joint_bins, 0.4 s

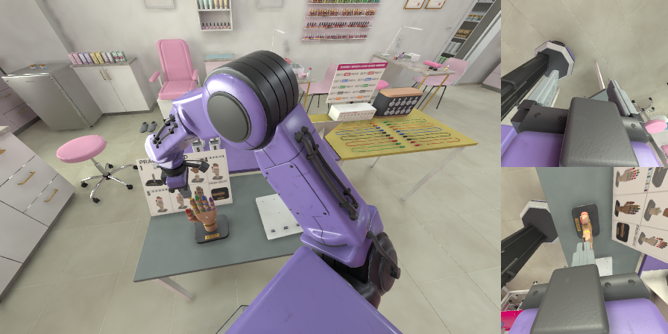R joints 145 -11 11 93 18 -59 -31, 525 -125 312, 0 0 -100, 87 -49 0, 1. L joints 123 113 79 132 34 148 -122, 298 439 369, 0 0 -100, 99 12 0, 94. Torso joints 842. Head -42 45. Camera 111 -54 801, 53 -47 -71, -67 -74 0

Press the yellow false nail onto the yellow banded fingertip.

125 127 127 129 126 133 126 1 128 128 128 128 128 128 128 255 128 128 128
